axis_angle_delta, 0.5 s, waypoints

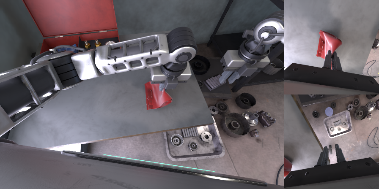R 448 -259 81, 0 0 -100, 12 -99 0, 24. L 386 -29 75, 10 6 -99, 20 -98 -4, 5. Base. Head 8 60. Camera 106 9 495, 49 7 -87, 14 -99 0

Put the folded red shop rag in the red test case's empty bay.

right position: 0.0 0.0 0.0
left position: 6.6 6.5 7.6; rotation: 0.36 -0.68 -0.64 24.0; gripper: 0.1
base: 0.0 0.0 0.0
